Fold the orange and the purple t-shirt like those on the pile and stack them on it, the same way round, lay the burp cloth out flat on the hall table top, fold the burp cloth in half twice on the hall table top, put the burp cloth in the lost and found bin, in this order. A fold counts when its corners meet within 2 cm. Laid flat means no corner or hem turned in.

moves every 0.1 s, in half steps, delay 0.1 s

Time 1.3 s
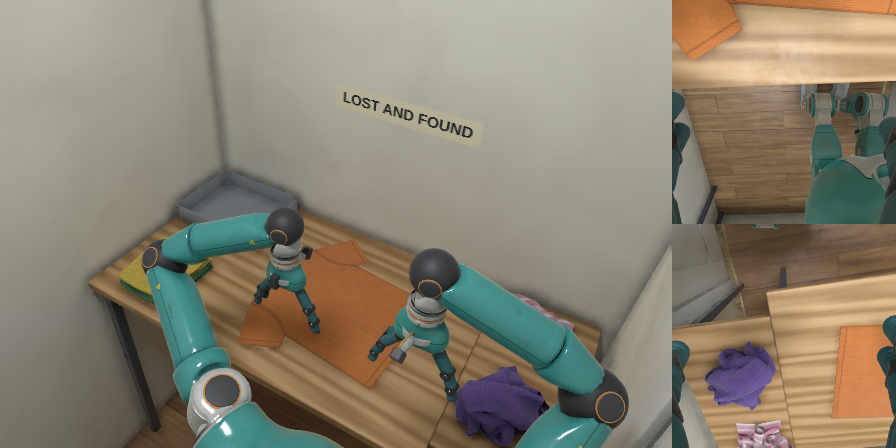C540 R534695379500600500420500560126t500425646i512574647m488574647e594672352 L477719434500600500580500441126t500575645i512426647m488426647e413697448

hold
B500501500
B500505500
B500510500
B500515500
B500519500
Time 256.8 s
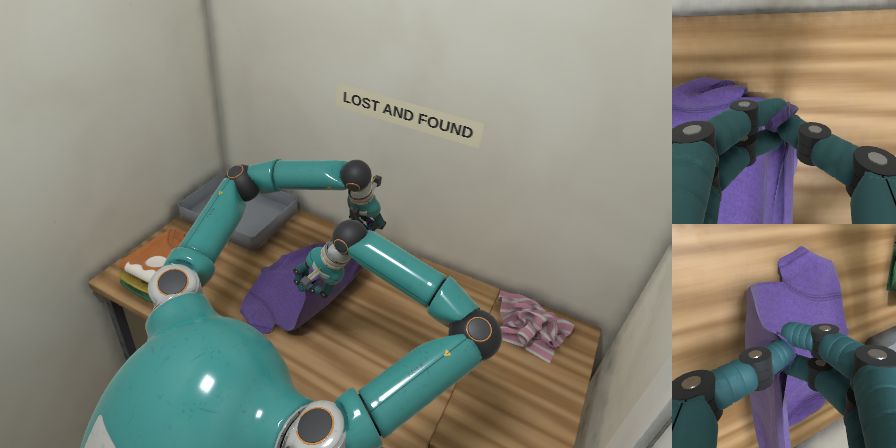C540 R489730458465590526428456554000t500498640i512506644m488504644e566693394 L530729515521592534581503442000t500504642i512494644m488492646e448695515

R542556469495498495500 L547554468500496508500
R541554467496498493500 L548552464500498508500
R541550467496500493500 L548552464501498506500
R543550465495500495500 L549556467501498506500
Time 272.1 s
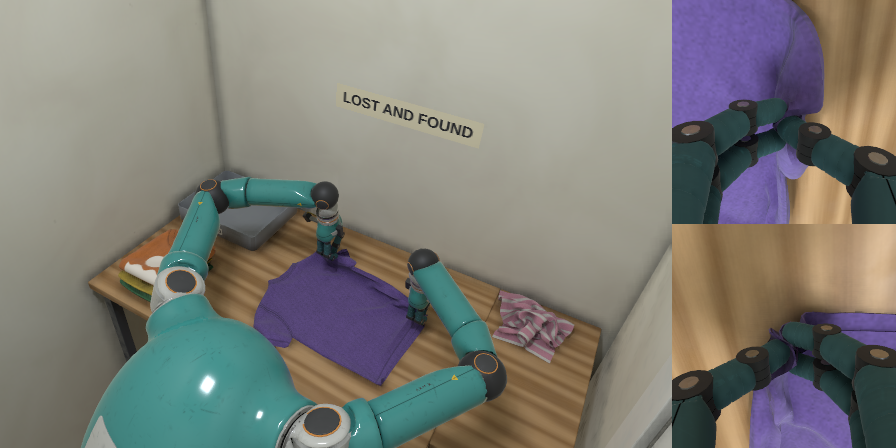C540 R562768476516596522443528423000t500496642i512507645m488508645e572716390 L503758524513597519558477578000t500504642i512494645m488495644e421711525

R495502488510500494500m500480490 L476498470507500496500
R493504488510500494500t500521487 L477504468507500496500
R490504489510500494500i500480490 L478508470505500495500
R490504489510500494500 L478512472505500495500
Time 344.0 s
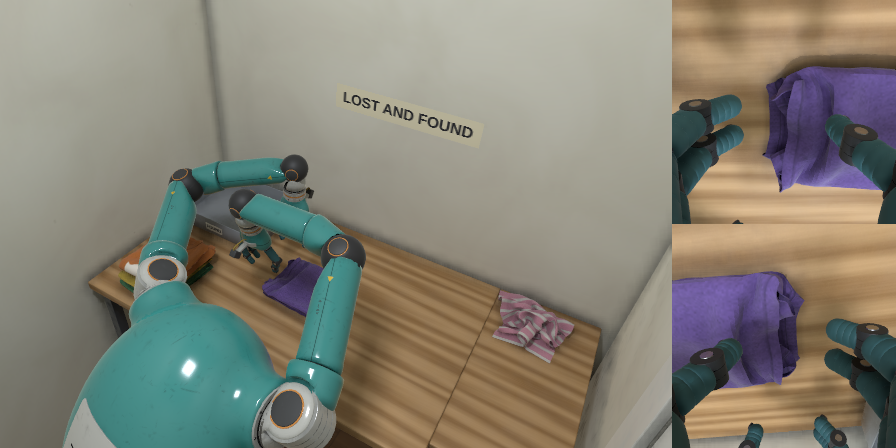C540 R459750503513597518420500560059t500461646i512537646m488537647e508689444 L478750527499600498581500441059t500539646i512462647m488463647e406710535

R535516484495500503500t500493500i500507500m500507500 L525518471497500503500t500507500i500494500m500493500
R535520484t500497500i500504500m500504500 L525518471497500503500t500504500i500496500m500496500
R535520484498500501500t500493500i500507500m500507500e536502486 L527518474495500503500t500507500i500493500m500493500
R533518481498500501500t500496500i500504500m500504500 L526520476495500503500t500504500i500496500m500496500
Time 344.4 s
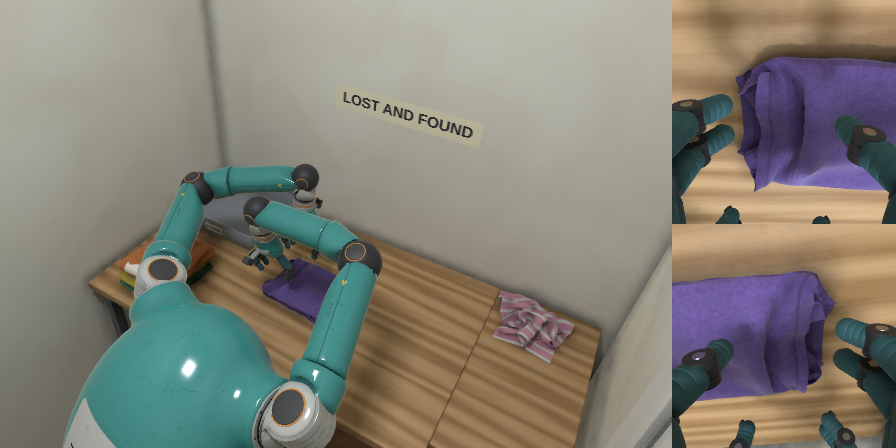C540 R465754500512598516420500559069t500456646i512543647m488543647e514691442 L482753522496600496581501441070t500544646i512458647m488457647e412712535

R531518481498500501500t500493500i500507500m500507500 L528522476t500507500i500493500m500493500
R529522480497500503500t500496500i500504500m500504500 L532524479498500501500t500504500i500496500m500496500
R527526480498500501500t500495500i500505500m500505500 L532526479t500505500i500495500m500495500
R527528480 L530526478i500496500
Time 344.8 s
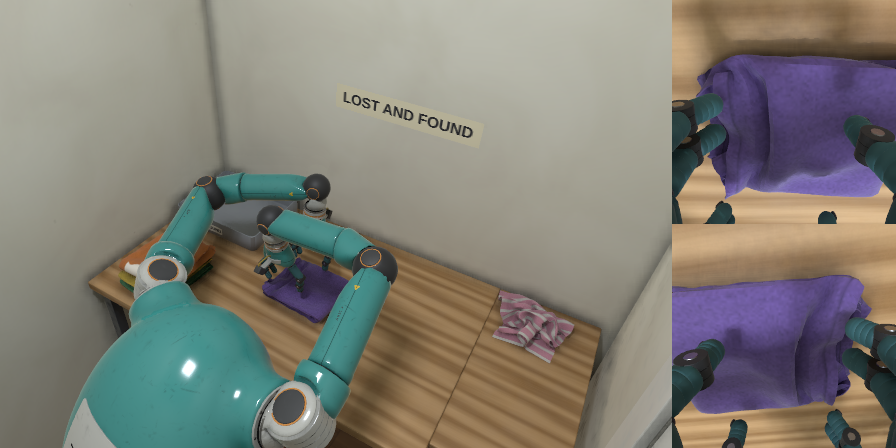C540 R473759495510598514420500559083t500449646i512550647m488550647e524693438 L490759516494600493581501441084t500551646i512451647m488450647e421716533

R525528483t500497500i500503500m500503500 L525528481t500503500m500497500
R520532486i500502500 L520532486i500498500
R510534492 L512532495
R505532497 L504530499
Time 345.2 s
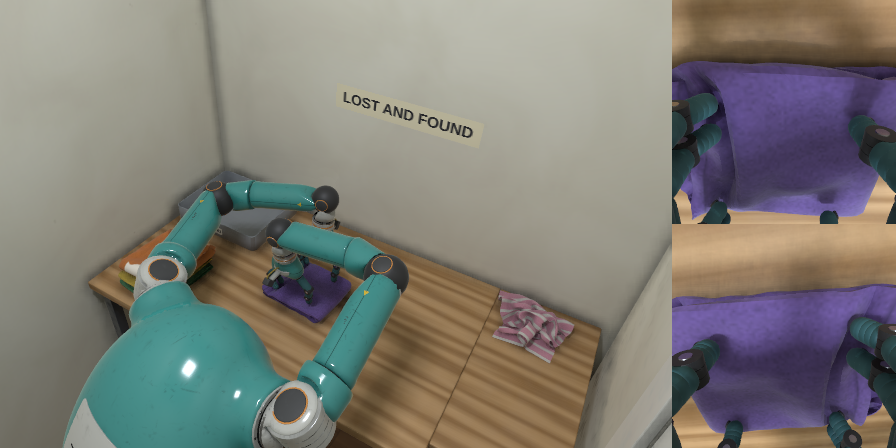C540 R477766492510598514420500559089t500446646i512552647m488552647e528696437 L494766513494600493581501441089t500554646i512448647m488448647e425719533

R500524500 L500522500
R498516501 L498516500
R500510502e498500501 L498508500
Re498494500
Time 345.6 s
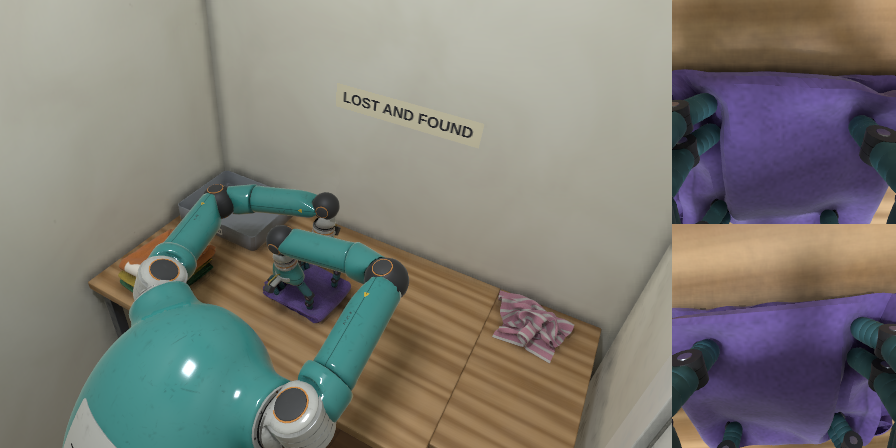C540 R477770492510598514420500559089t500446646i512552647m488552647e528698437 L494769513495600493581501441089t500554646i512448647m488448647e425721533

hold
hold
hold
hold
R500504498500498500500 L498506500500498500500
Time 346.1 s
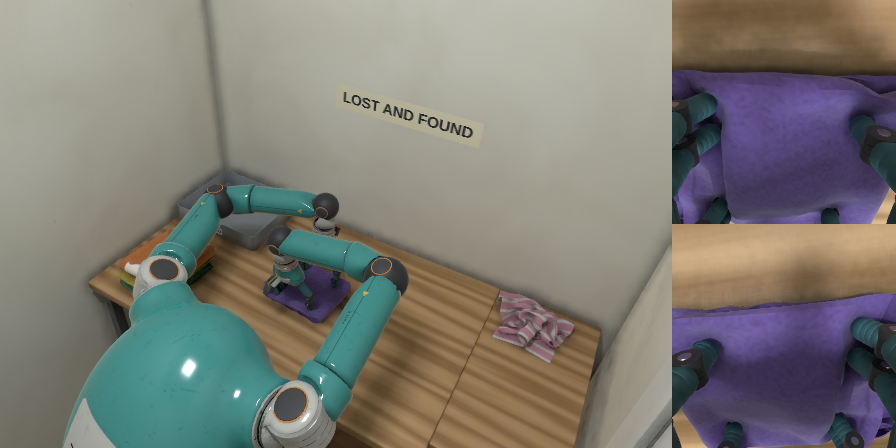C540 R477770492511598514420500559089t500446646i512552647m488552647e528697437 L494769513495600493581501441089t500554646i512448647m488448647e425721533

R501508496500496500500 L497510497500496500500
R502506492500490500500 L495508497500490500500
R505502489500486500500 L493504496500484500500
R506502485500482500500i500501500 L489502493500482500500i500499500
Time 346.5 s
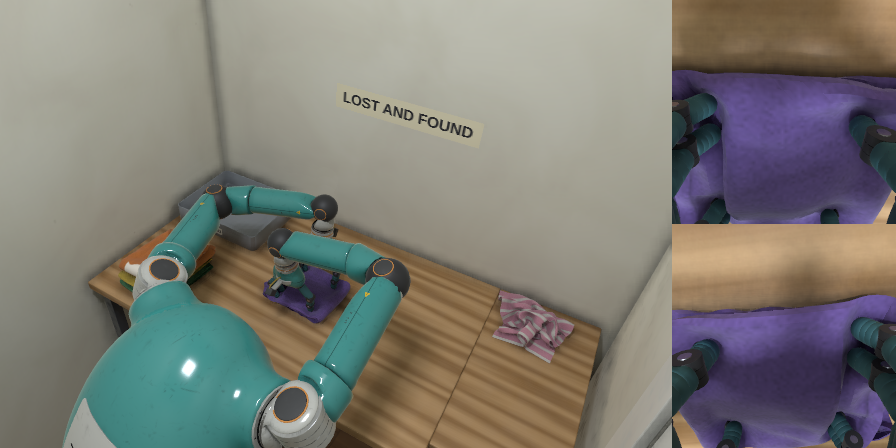C540 R477771490510598515416500555089t500446646i512552647m488552647e529698437 L493771512495600493584501445089t500554646i512448647m488448647e424721533

R504502483500480500500 L487502493500480500500m500499500
R505500481500478500500 L485502492500478500500m500499500
R507500481500478500500 L484502490498478500500m500499499e483492504
R509500481498480500500 L484502490498478500500
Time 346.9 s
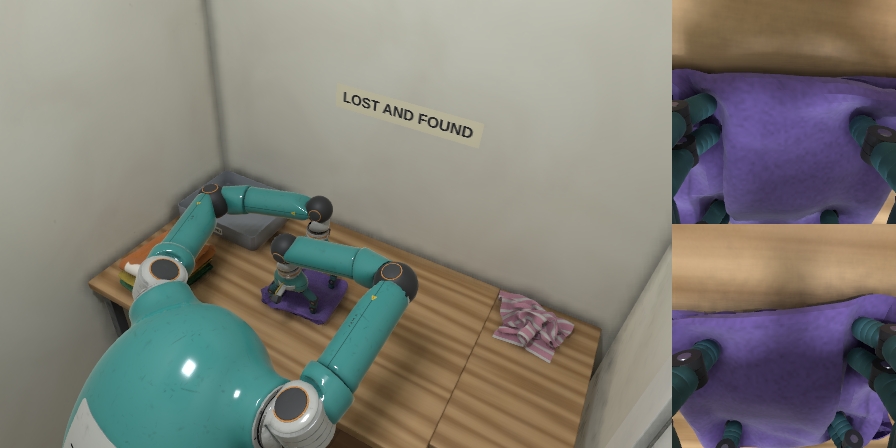C540 R479771486507598517408500539089t500447646i512553647m488552647e534698433 L490771510496600492592500461090t500554646i512447647m488447647e420720534

R506500483498480500500t500499500 L486502490500480500500t500500499
R506500485500478500500 L486502490500480500500
R506502485500478500500t500498499 L486502490500478500500
R506500485500480500500e516494485 L486502490500478500500i500499500
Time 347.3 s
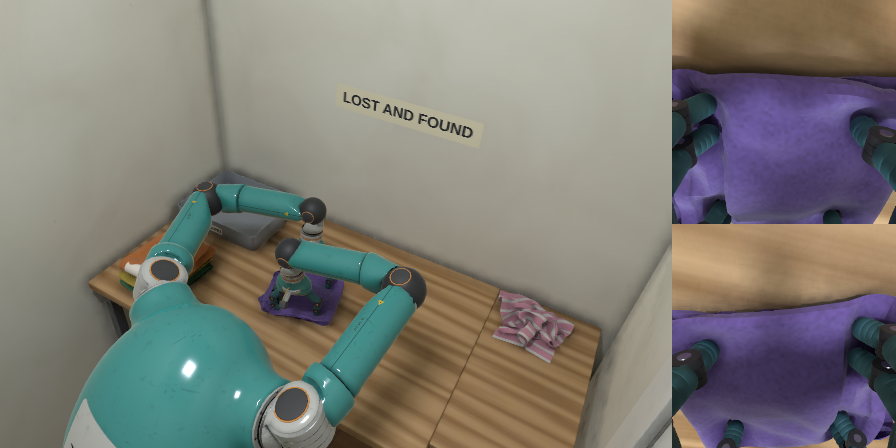C540 R480771482505598517403501524090t500446646i512553647m488552647e538699431 L487771508498600492597500476090t500554645i512447647m488447646e417720534

R508500485500480500500 L486502490500480500500
R508500485500478500500 L484500490500480500500t500499501
R505500487498478500500 L484500488498478501500
R505500487498478500500 L487502487498478500500
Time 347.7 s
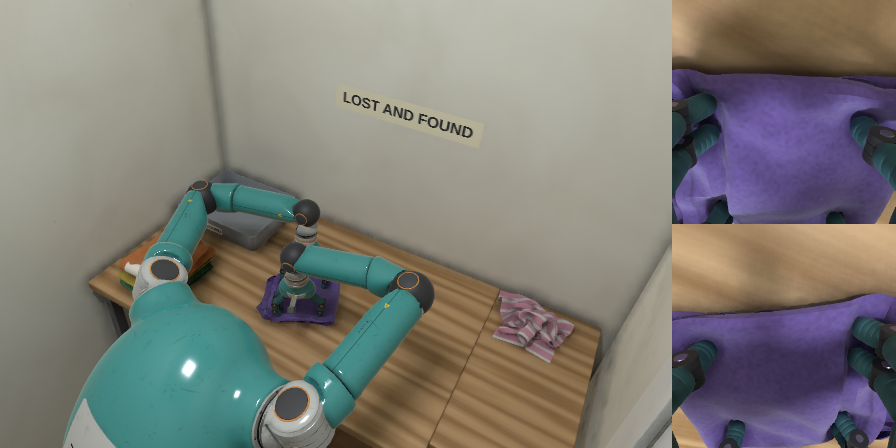C540 R481771479502598517400501508091t500445645i512553647m488552647e541699428 L484771506499600492600501493090t500554645i512447647m488447646e413719535

R507500487500480500500t500500501 L487502487500478500500m500499501
R507500487500480500500 L487502487500478500500
R507500487500480500500 L487502487500480500500
R507500489500480500500t500501500 L486500488500482500500m500501500
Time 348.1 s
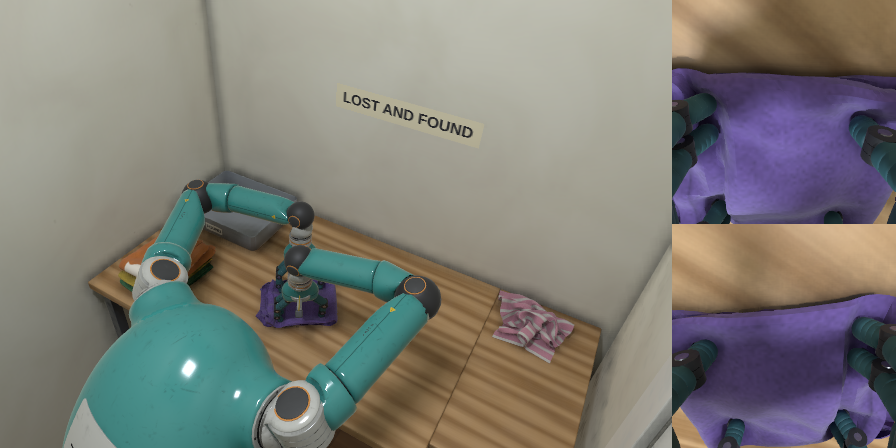C540 R483771476499598517400501492090t500445646i512553647m488552647e544700425 L481771503500600492600500509090t500554646i512447647m488446647e411719535

R504500493500484500500 L490500489500484500500i500498500
R503500497500488500500 L492500492500488500500
R503500497500492500500 L495500497500492500500
hold
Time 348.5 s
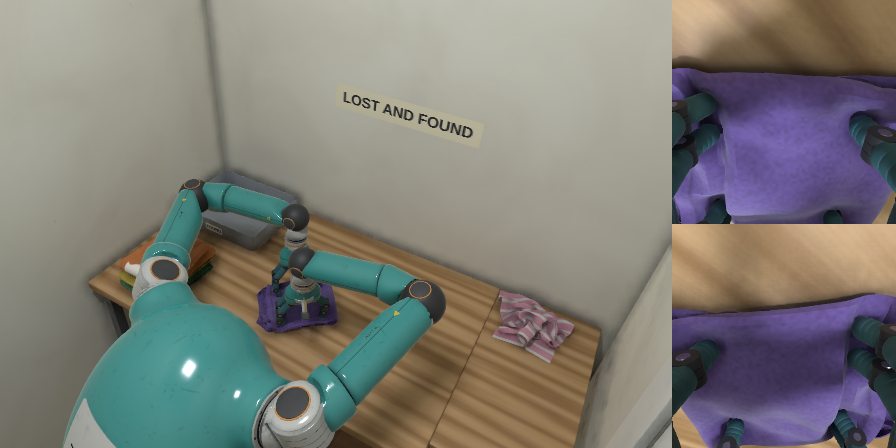C540 R483771475498598518402501482089t500446646i512553647m488552647e546700423 L479771501501600492598500518090t500554646i512447647m488447647e409718535

L498502500500498500500
Li500499499
hold
R500500500500498500500
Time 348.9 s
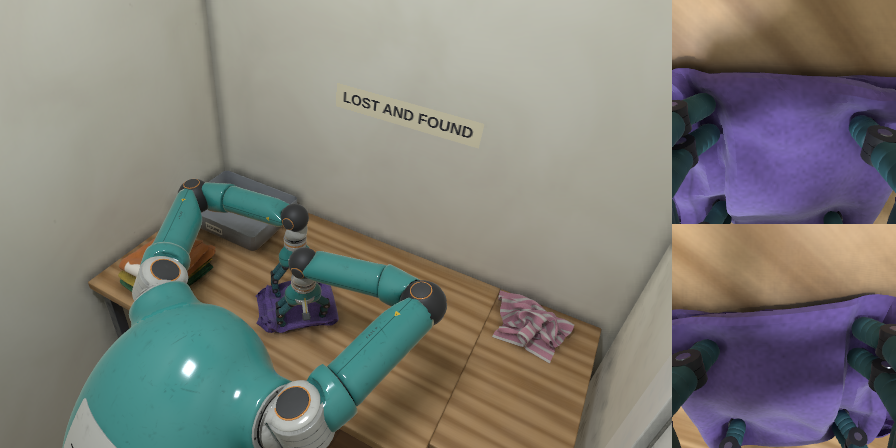C540 R483771475497598517402501482089t500446646i512553647m488552647e546700423 L479771501501600492598500519090t500554646i512447646m488447647e409718535

R500502498500496500500 L499500498500496500500
R500502498500494500500 L495500495500494500500i500500501
R503502497500490500500 L494500492500490500500
R506500493498486500500 L490500489500486500500
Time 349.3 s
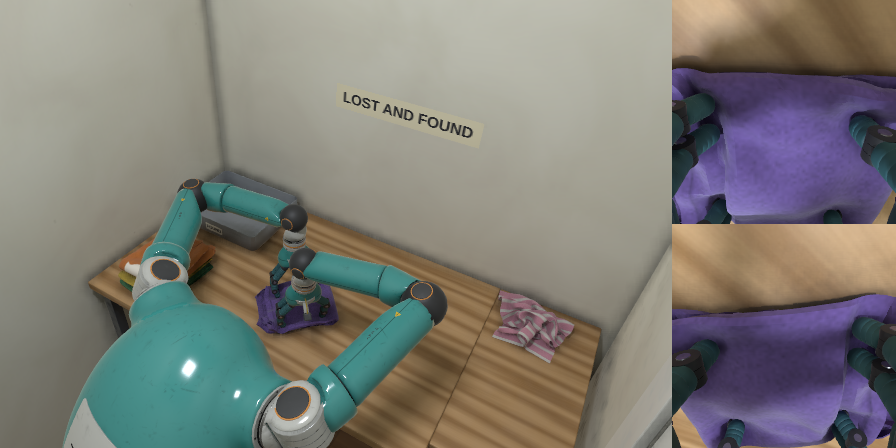C540 R483771474497598517403501477089t500446646i512553647m488552647e547701423 L478771500501600492597500524090t500554646i512447647m488447647e408718535

R506500491498482500500 L489502487500482500500
R506502491500480500500 L487502487500480500500
R506502491500478500500e512498486 L485502484500478500500
R506500493500478500500t500499500 L485500484498478500500
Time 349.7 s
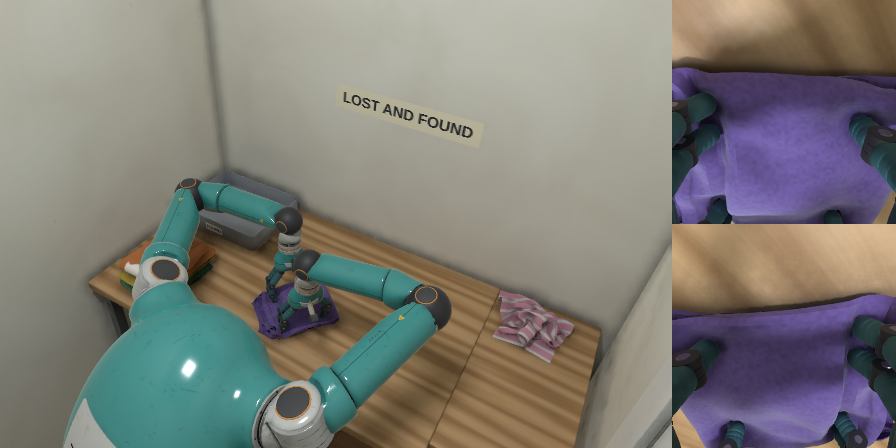C540 R485771472494599516407501463089t500446646i512553647m488552647e549701420 L475771497503600493593500538090t500554646i512447647m488447647e406718535

R506500493500478500500 L488500483498478500500
R506500491500480500500 L488500483500480500500
R506500491500480500500 L488502481500480500500
R506500493500478500500 L489502479500478500500i500500499
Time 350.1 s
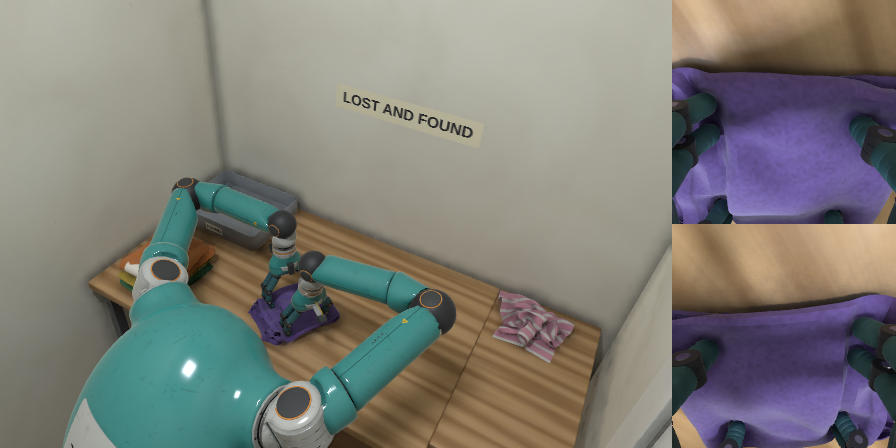C540 R486771471492599515415501448090t500446646i512553647m488552647e551702418 L472771494504600493585500552090t500554646i512447647m488447647e405717535

R506502493500478500500 L488502481500478500500m500499499
R506502493500480500500 L488502483500480500500
R503500495500480500500 L488502483500480500500i500499500
R501500496500480500500 L490500483500478500500
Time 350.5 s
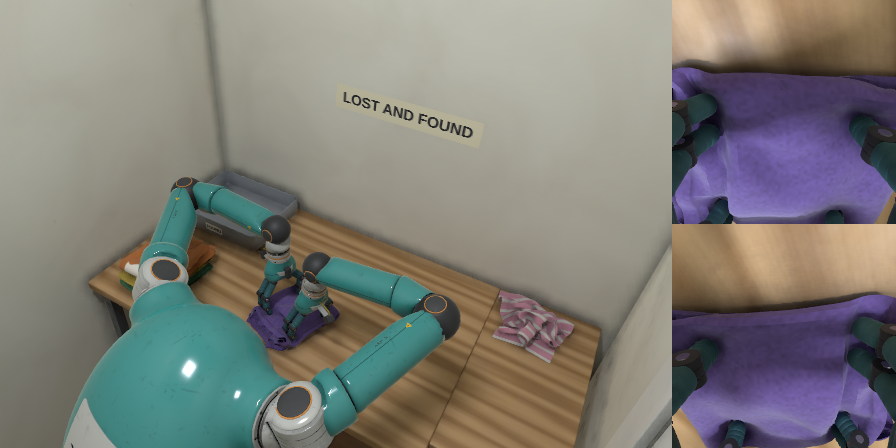C540 R487771469490599514423501437090t500446646i512553647m488552647e552703416 L470771490505600494577500564090t500554646i512448646m488447646e404717535

R503500497500480500500 L490498481500478500500e500490500
R505500497500478500500 L491500479500480500500m500500501
R505500497500478500500 L491502479500480500500
R503500497498480500500 L489502479498480501500i500499501
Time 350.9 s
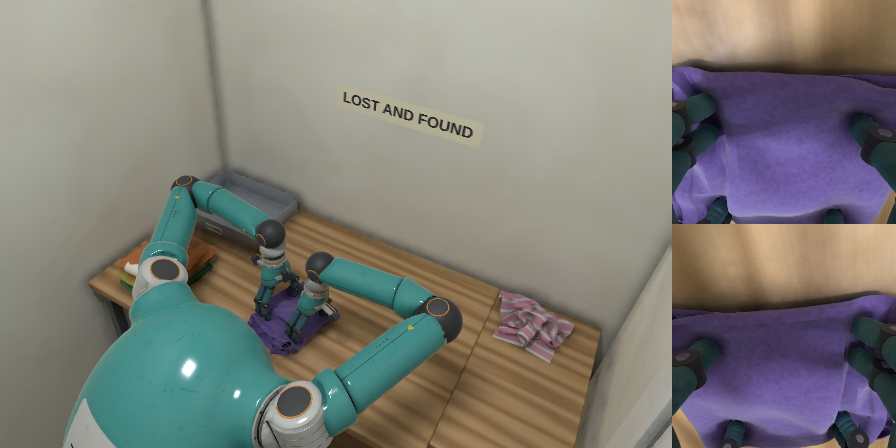C540 R488771468487599512436501423090t500446646i512553647m488552647e553704415 L468771485506600495564500577090t500554646i512447646m488447646e405716535

R501500496498482500500 L490500481498482501500t500500499
R501502496500484500500 L494500484500484500500
R502502499500488500500 L495500486500488500500
R502500499500492500500 L496500491500492500500
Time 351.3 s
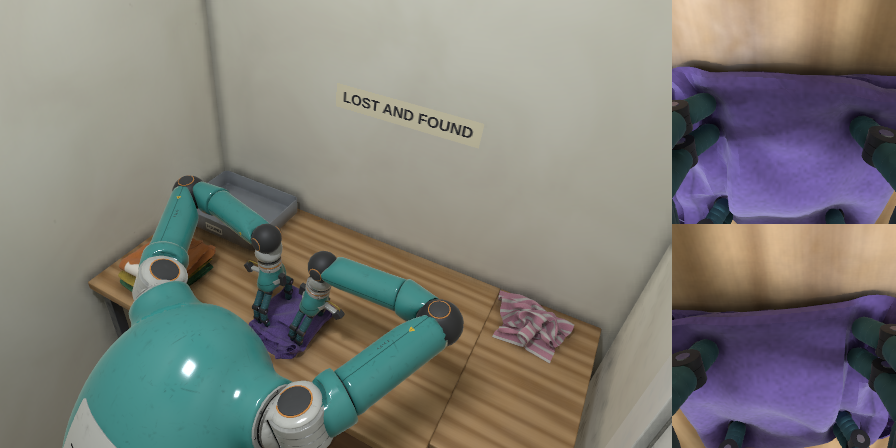C540 R488771468486599510445500416090t500446646i512553647m488552647e554705415 L466771482506600495554501584090t500554645i512447647m488447647e406716535

L499500496
R500502500500498500500t500500499 Lt500500501
hold
Lt500499501
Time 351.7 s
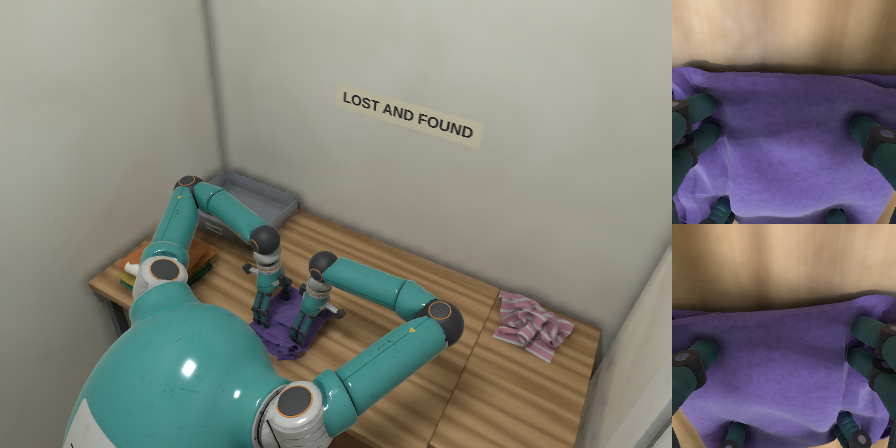C540 R488771467486599509447500415090t500446645i512553647m488552647e554705415 L466770481507600495553500585090t500554646i512447647m488447647e407716535

R500500500
Li500499499
Rt500501501
B499500500
B498499500
B497499500
B496499500
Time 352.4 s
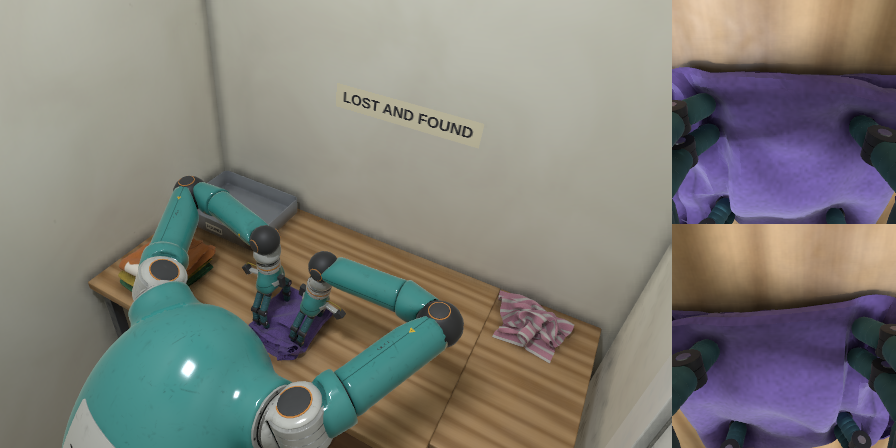C540 R488771467486599509447501415089t500446646i512553647m488552647e553705414 L465770481507600495553500585090t500554646i512447646m488447647e406716534

Li500500501 B494499500
Li500500501 B493498500
Ri500499500 B492498500
Rt500500501 B492498500
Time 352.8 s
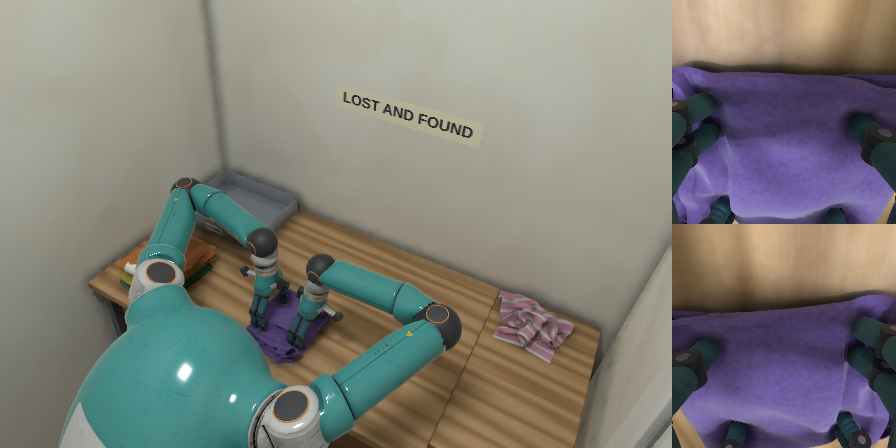C540 R487771465486599509447501415089t500446646i512553647m488552647e552705412 L464770479507600495553500585090t500554646i512447647m488447647e405716533

Li500500499 B491498500
Rt500499500 B491498500
B490498500
Ri500501500 B490498500
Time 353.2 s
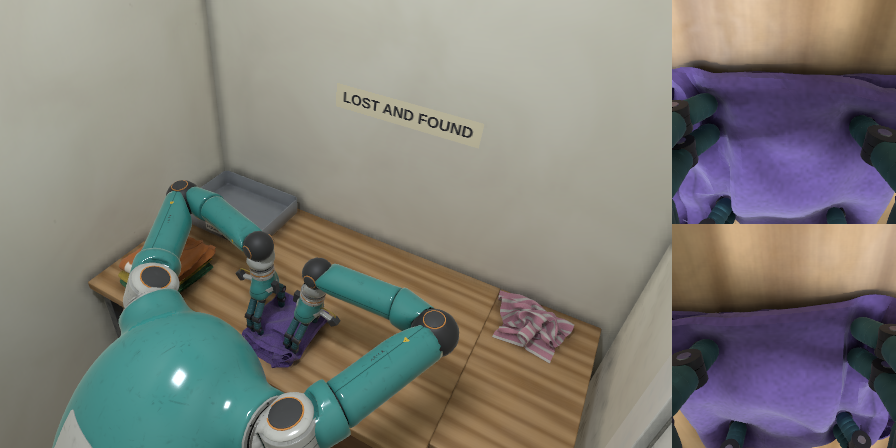C540 R484771461486599509447501415090t500445646i512552647m488552647e549705408 L462770475507600495553500585090t500554646i512448646m488447647e402716528

Rt500501500 Lt500499499i500499500 B490498500
B490497500
B491497500
B491498500
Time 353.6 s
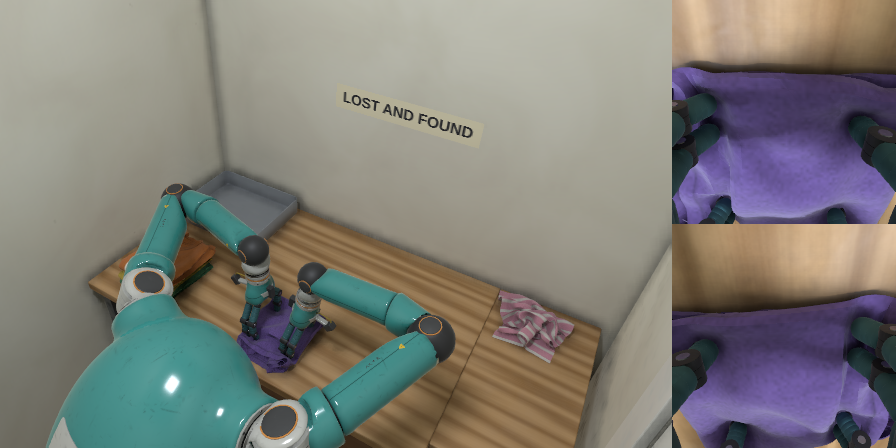C540 R482771457486599509447501415090t500446646i512553647m488552647e547705404 L459770471507600495553500585089t500553645i512447646m488447647e400716525

Rt500501500 B491498500
Rt500501499 Lt500500501i500499501 B492498500
Lt500501501 B493499500
B494499500
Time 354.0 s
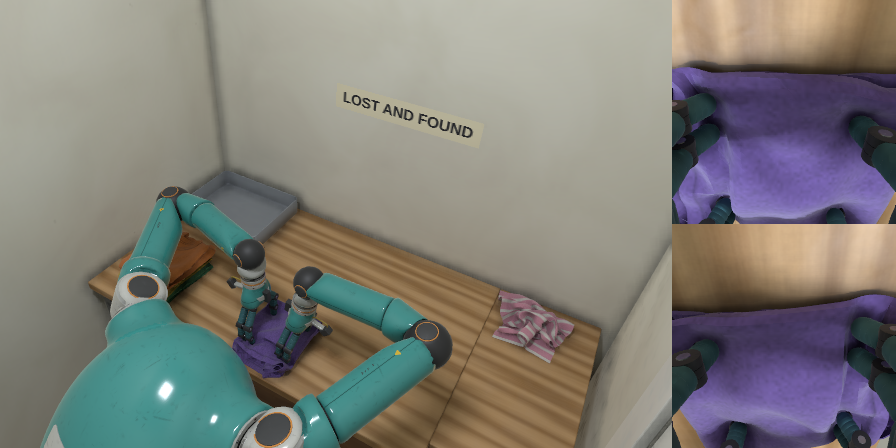C540 R480771454486599509447501415089t500446645i512553647m488552647e545705401 L457770468507600495553500585090t500554645i512447647m488447647e398716521

Ri500501500 Li500499500 B495499500
B497499500
B498499500
Lt500499500
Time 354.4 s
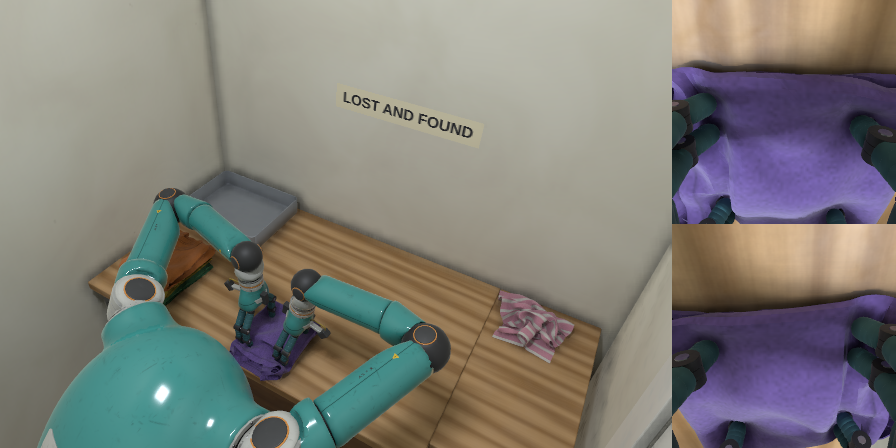C540 R479771452486599509447501415089t500446645i512553647m488552647e544705400 L456770466507600495553500585091t500555646i512447647m488447647e397716520

Rt500500501 B499500500
B497500500
Li500499499 B495499500
B494498500
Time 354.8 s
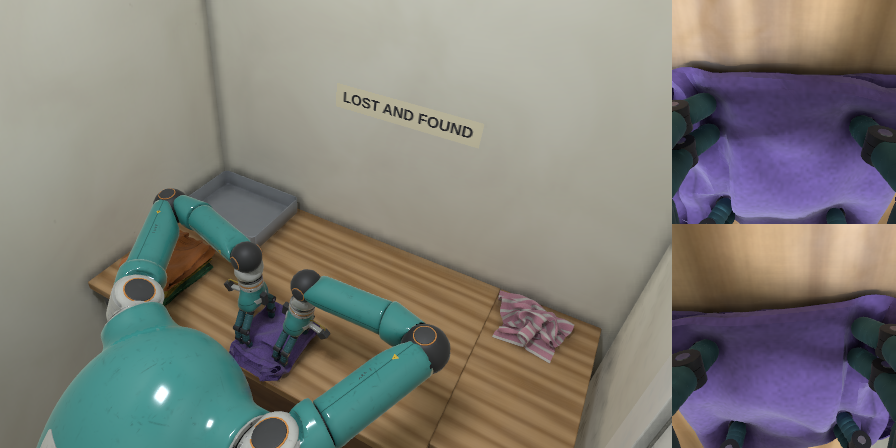C540 R478771452486599509447500415090t500446646i512553647m488552647e544705399 L456771466507600495553501585090t500554646i512447647m488447647e397716520

B492498500
B491498500
B491498500
B491498501
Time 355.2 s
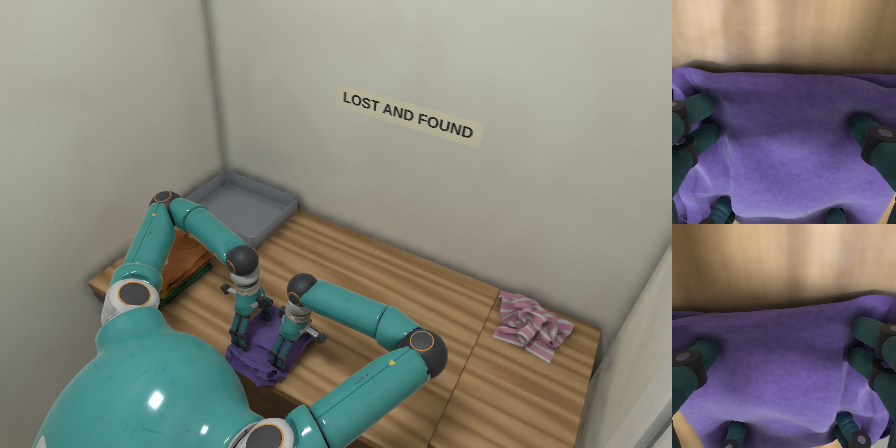C540 R476771449486599509447501415090t500446646i512553647m488552647e542705396 L454770463507600495553500585090t500554646i512447646m488447647e395716517

B491498501
B493498500
Li500500501 B495499499
Ri500502499 B496499500
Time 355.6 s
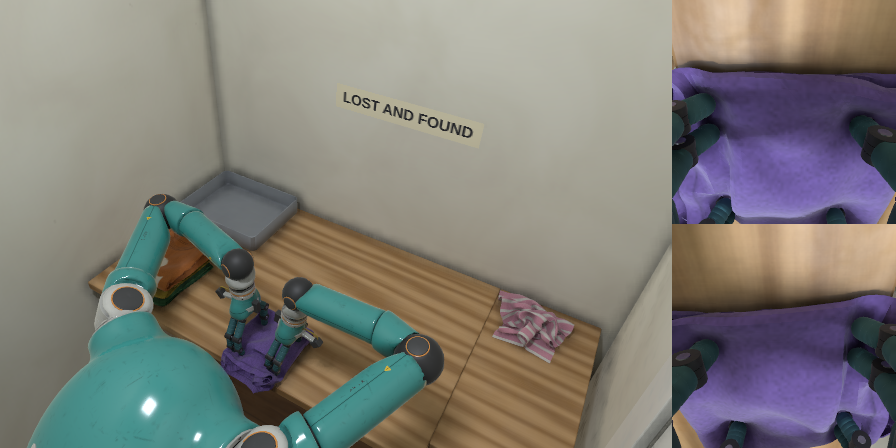C540 R474771445486599509447501415090t500446646i512553647m488552647e540705393 L452770459507600495553500585090t500554646i512447646m488447647e393716513

hold
hold
hold
Rt500500499
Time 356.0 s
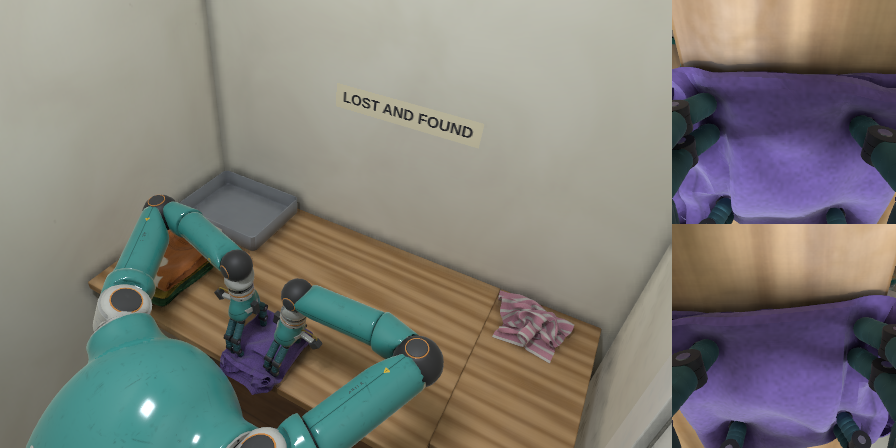C540 R474771445486599509447501415090t500446646i512554646m488552647e540705392 L452770459507600495553500585090t500554646i512447647m488447647e392716513

Ri500500501 L500500500
Ri500499501
L500500500
R497500495i500499500 L499500498t500499499i500500499
R496498491i500499500 L496500493
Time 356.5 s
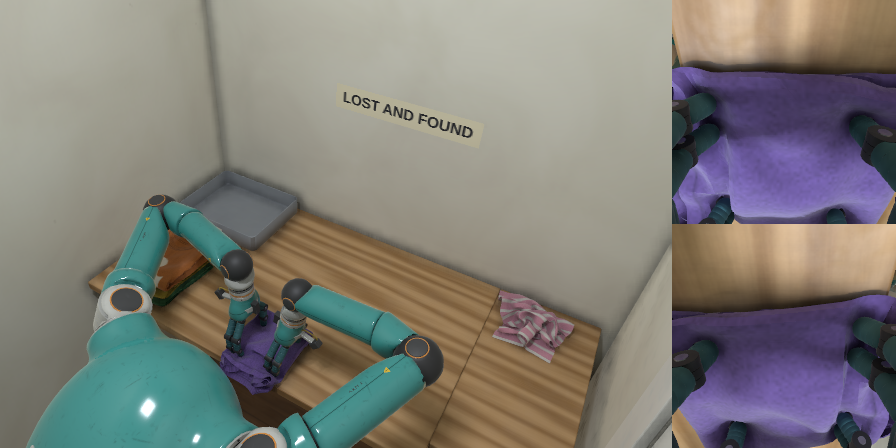C540 R474771445486599509447500415090t500446645i512553647m488552647e540705392 L452770459507600495553500585090t500554646i512447647m488447647e392716513

R494494490t500501501 L494496490
R494490492 L494490492
R497482495t500500501 L497482495t500501501
R499474498 L500474498
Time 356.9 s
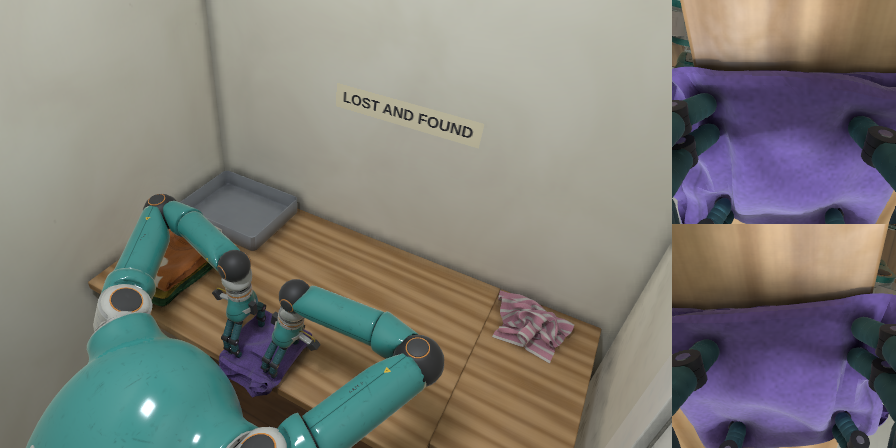C540 R473768443486599509447501415089t500446646i512553647m488552647e540704392 L450768457507600495553500585089t500553645i512447646m488447647e393714512

R502470500 L502470500
R503470503 L501470502
R505472505 L501472504
R504474509 L503474505
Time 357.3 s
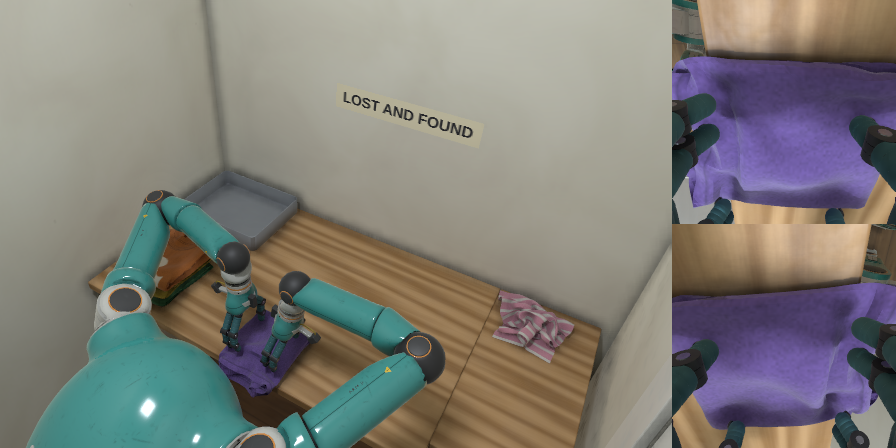C540 R473762443486599509447501415090t500446646i512553647m488552647e539701391 L451762458507600495553500585090t500554646i512447646m488447647e393711512

R504474509 L504474507
R505474512 L506474510
R509476514 L509476513
R511478515 L511478513
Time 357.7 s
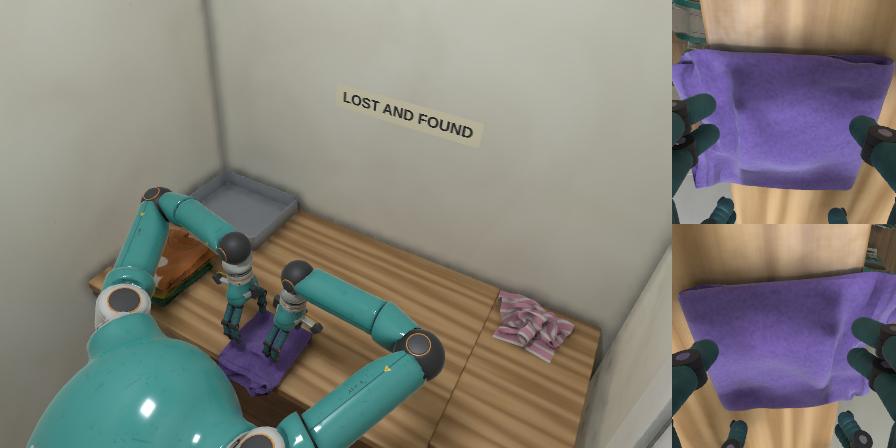C540 R474757446486599509447500415090t500446646i512553647m488552647e539699391 L452757459507600495553500585090t500554646i512447646m488447647e392709512

R511480515e496486499 L511480515
R507482514 L509482514
R506488510 L506486510
R504494507 L504492507
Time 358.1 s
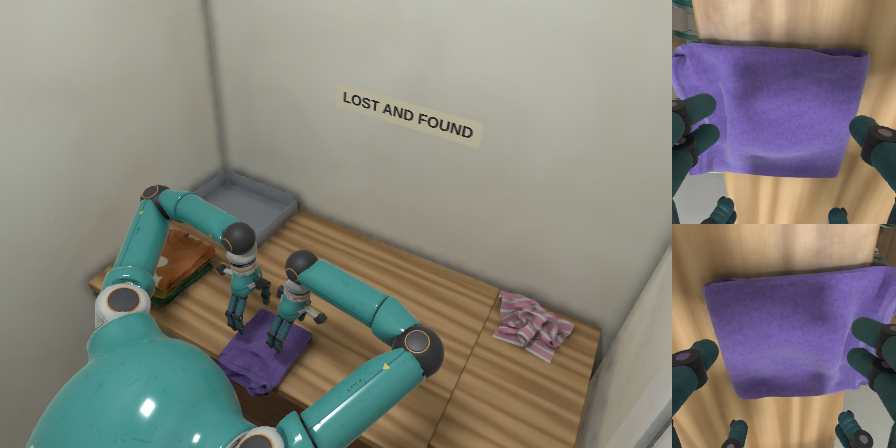C540 R477753449486599509447500415090t500446646i512553647m488552647e538697391 L454752462507600495553501585090t500554646i512447646m488447647e392707512

R503496503 L503496505
hold
R500500500
hold
B499500500
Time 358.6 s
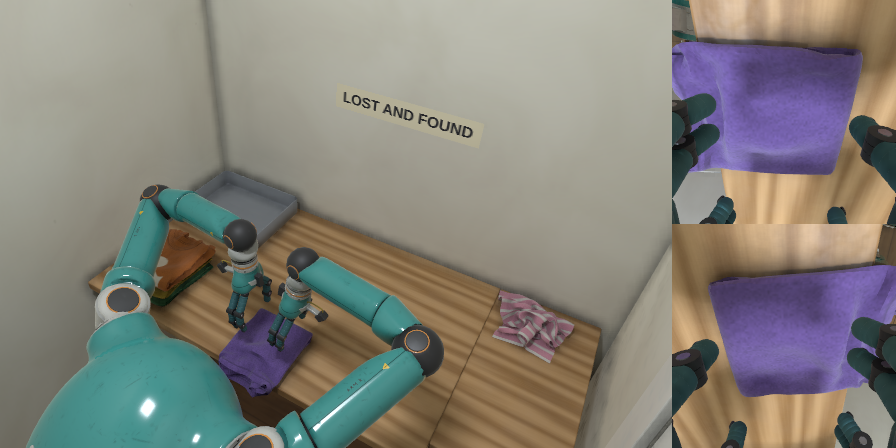C540 R477752449486599509447501415090t500446646i512553647m488552647e538696391 L454752463507600495553500585090t500554646i512447646m488447647e392707512

B493498502
B483495507
B470492512
B459489515
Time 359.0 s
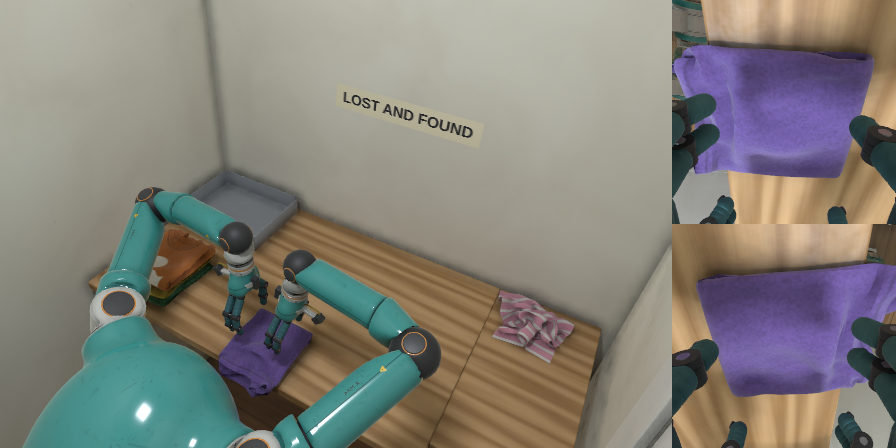C540 R472753445486599509449500414090t500446646i512553647m488552647e534697387 L449752458507600495551501586090t500554646i512447646m488447647e386707505

B450486518
B445484521
B441483522
B441483522
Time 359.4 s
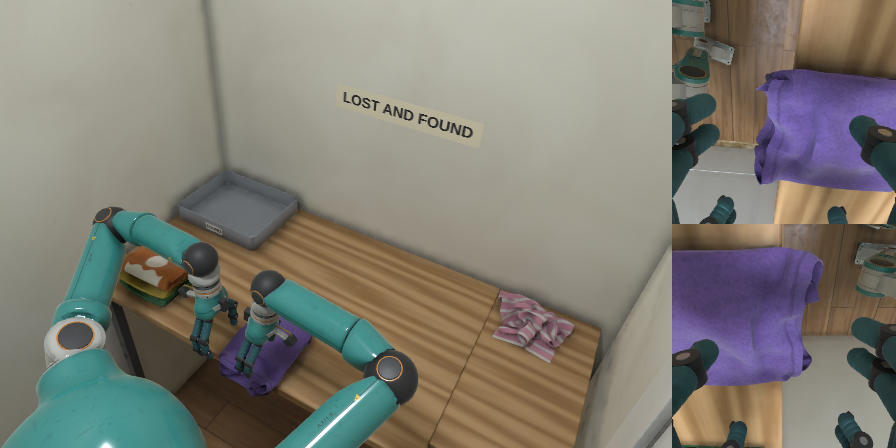C540 R456752426485599508454500411090t500446646i512553647m488552647e521697373 L432752438507600496546501589090t500554646i512447646m488447647e366707481

B442484522
B446485521
B453487518
B462489514
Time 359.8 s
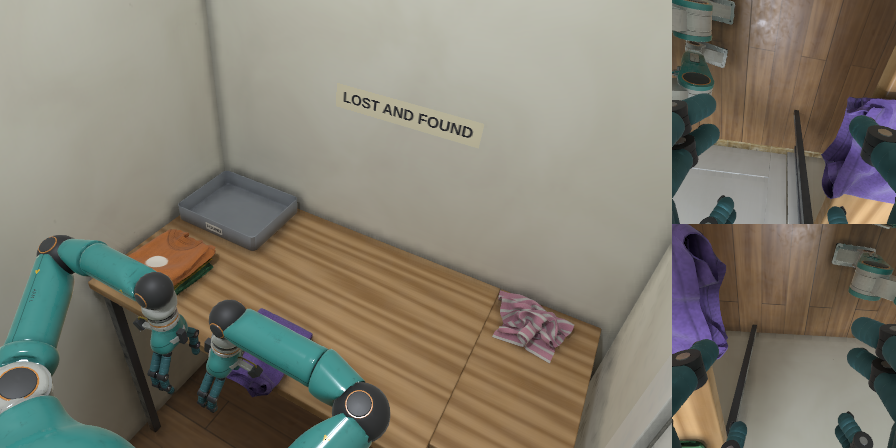C540 R440752406485599507460501408090t500446646i512553647m488552647e509697358 L415751417507600497540500592090t500554646i512447646m488447647e347707456

B474493510
B486496506
hold
hold
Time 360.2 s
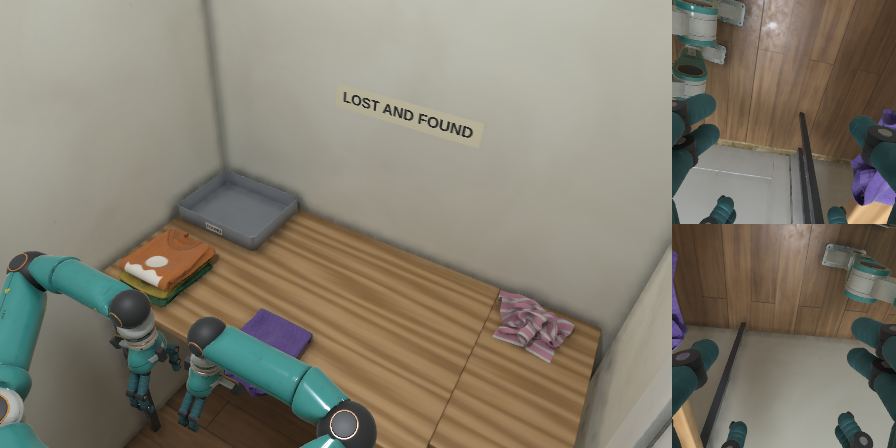C540 R435752400485599507462501408090t500446646i512553647m488552647e505696353 L411751410508600497538500592090t500554646i512447646m488447647e342707448

hold
hold
hold
hold
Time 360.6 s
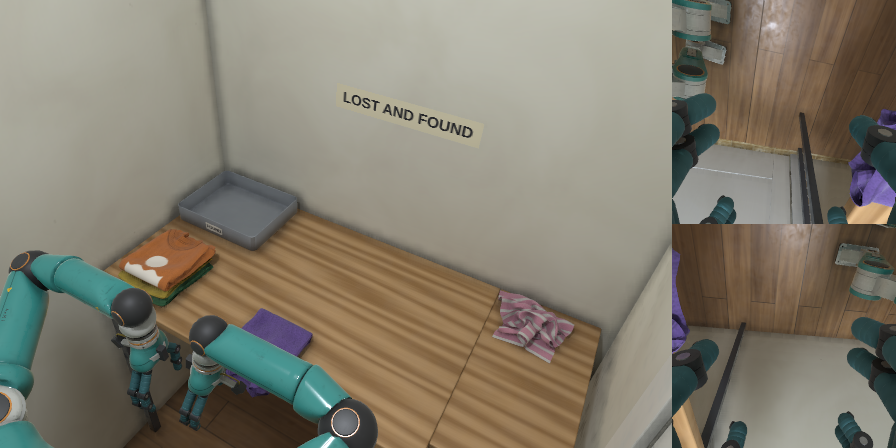C540 R436752400485599507462501408090t500446646i512553647m488552647e505697353 L411752410507600497538500592090t500554646i512447646m488447647e342707448

hold
R503502503504500499500i500501500m500501500 L507502506504500499500
R509504504509502498500t500499500m500502500 L512504509508502500500t500501500i500499501m500499500
R517508508513502499500 L517508514513502499500
